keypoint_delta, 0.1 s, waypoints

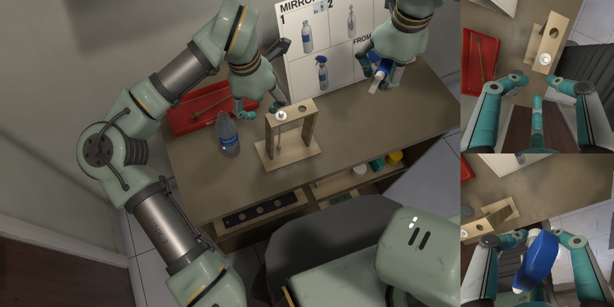R 260 595 439, 0 100 0, 87 0 -49, 27, tips 0 -25 145, 18 10 146, -17 9 146. L 4 621 398, 17 99 1, 92 -15 -37, 35, tips 0 26 146, 22 -12 146, -22 -13 147. Base. Camera 883, -9 90 42, 99 10 0

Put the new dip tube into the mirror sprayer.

R500500500514500493488500507t501531481i469475473m528482481 L559504507465511491469497502t500499500i500500500m500500500 B500500500
